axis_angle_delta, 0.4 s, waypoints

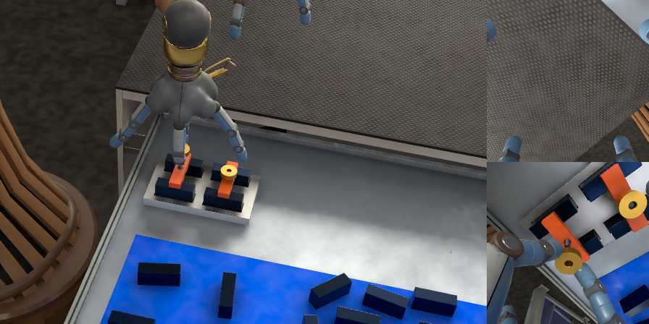R 640 -201 111, 0 0 -100, 28 -96 0, 24, tips 0 -22 177, 116 0 177, 2 22 177, -124 0 174. L 671 94 276, 0 0 -100, 0 -100 0, 195, tips 0 110 179, 110 0 179, 0 -110 179, -110 0 179. Camera 1051 -1281 1147, -19 71 -68, 94 33 8

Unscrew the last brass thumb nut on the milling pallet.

right position: 14.0 -5.8 1.0; rotation: -0.01 -0.06 -1.00 4.4; gripper: 0.9; thumb: 0.0 2.7 -1.8; index: 0.0 0.0 0.0; middle: -0.3 -3.9 -2.9; ring: -0.4 0.0 -0.3
left position: 0.0 0.0 0.0; rotation: 0.88 -0.40 0.24 0.1
